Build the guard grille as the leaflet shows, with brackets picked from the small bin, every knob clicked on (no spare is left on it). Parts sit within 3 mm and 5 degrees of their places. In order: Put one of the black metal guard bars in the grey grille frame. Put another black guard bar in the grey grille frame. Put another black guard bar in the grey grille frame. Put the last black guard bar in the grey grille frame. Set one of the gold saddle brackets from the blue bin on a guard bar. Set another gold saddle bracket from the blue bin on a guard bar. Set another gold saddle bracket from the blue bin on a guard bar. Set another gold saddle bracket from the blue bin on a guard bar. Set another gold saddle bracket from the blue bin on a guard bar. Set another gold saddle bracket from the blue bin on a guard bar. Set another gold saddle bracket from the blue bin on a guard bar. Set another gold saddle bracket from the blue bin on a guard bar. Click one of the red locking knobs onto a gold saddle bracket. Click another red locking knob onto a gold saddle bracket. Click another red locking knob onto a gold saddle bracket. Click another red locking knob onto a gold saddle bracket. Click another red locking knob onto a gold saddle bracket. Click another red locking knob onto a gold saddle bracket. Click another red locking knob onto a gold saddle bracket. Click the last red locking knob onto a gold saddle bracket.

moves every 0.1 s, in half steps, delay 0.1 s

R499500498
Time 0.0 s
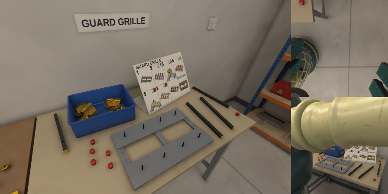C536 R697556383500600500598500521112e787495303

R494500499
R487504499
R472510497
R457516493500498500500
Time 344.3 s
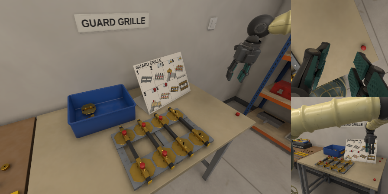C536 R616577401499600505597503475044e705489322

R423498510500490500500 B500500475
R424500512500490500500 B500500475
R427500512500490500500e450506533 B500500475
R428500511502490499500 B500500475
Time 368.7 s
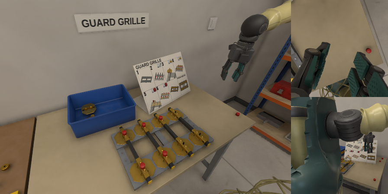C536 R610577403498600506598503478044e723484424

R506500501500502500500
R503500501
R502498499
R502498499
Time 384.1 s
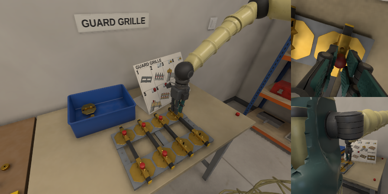C536 R544623389500600500587500550018e635501435

R501506497
R499506498
R499506498
R500504500
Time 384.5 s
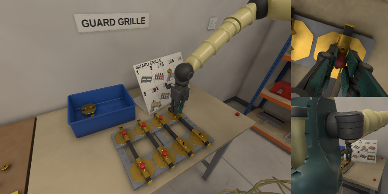C536 R544624389500600500587500550018e635502435

hold
R499504498500502500500
hold
hold
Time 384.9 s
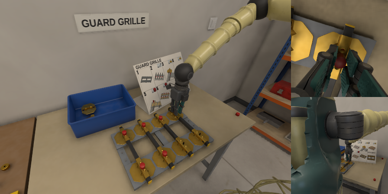C536 R544624390500600500587500549018e635502435

R499500498
R502500499
R501498497
R501496497
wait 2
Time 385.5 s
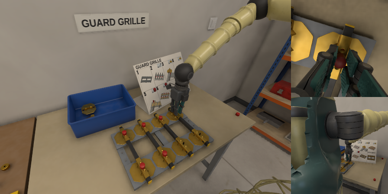C536 R544624390499600500587500549018e635502435

hold
hold
hold
R500500500500500500500
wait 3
R499500498500500500515
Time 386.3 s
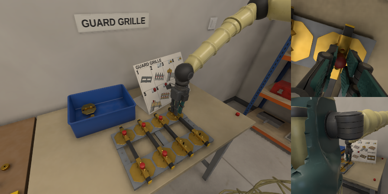C536 R544624390499600500587501549018e635502435

R499500498500500500514
hold
R500498500
hold
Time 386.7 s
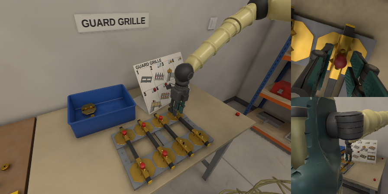C536 R544624389499600500587501549032e635502435

hold
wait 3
R500502500
hold
hold
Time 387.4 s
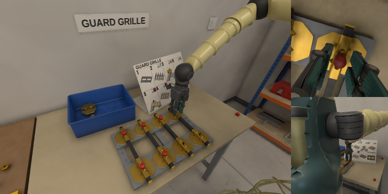C536 R544624390499600500587501549032e635502435

hold
R500492500
R502482499
R506468501
R512460504499500498504
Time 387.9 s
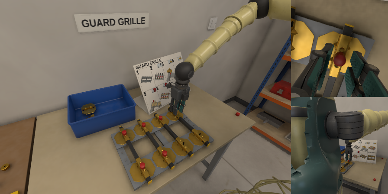C536 R545620390499600500587501549032e637499436

R534460516
R556466528
R570472540e587478512
R573478545
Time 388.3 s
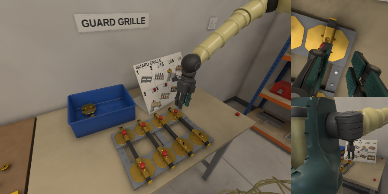C536 R555613395500600500587501549036e650493437

R572484551
R570492555502502499500
R568496560502502499503e588498499
R567498566
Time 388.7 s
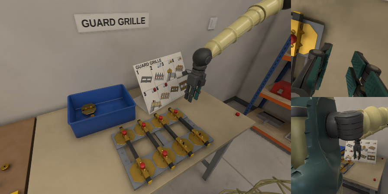C536 R571610407499600500588501548039e670491438

R568502568499502498495
R564500568
R562502565502502499500
R558500567502502499500e570506490
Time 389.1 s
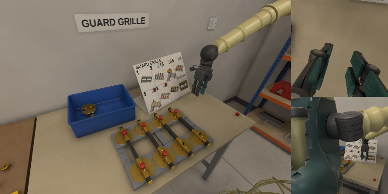C536 R585611422499600500588501547034e687491436

R561500568
R564502568500502500500
R561502568500504500500
R558498567
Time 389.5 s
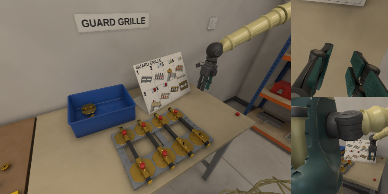C536 R600611439499600499589501545034e703492433

R549498568502502499500e546508486
R540500567
R520502566
R501502567
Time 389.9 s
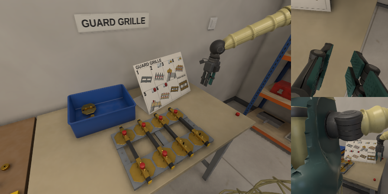C536 R607611454499600500589501545034e710494431

R482502567
R470504567
R465506566
R465506566
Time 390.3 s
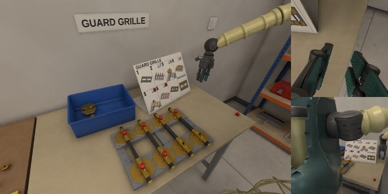C536 R602612467500600499589501545034e701495434

R466506565
R468506564
R469508566
R467508567
